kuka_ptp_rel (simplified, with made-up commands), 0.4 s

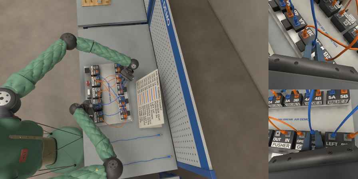R joints 80 -3 -117 115 26 -89 117, 523 267 936, 69 18 -70, 25 -97 0, 11. L joints 70 56 -91 77 123 -92 -120, 736 429 938, -51 -50 -70, -70 71 0, 11. Torso joints 823. Base. Camera 686 -69 2295, 10 31 -95, 99 -15 6

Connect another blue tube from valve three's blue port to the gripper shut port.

R: PTP_REL {A1 -0.91, A2 -0.05, A3 -0.57, A4 -0.90, A5 -0.87, A6 0.46, A7 -0.05}
R: GRIP(0.2)
L: PTP_REL {A1 -0.96, A2 -0.61, A3 0.17, A4 -1.13, A5 -0.34, A6 0.29, A7 -0.83}
L: GRIP(0.3)
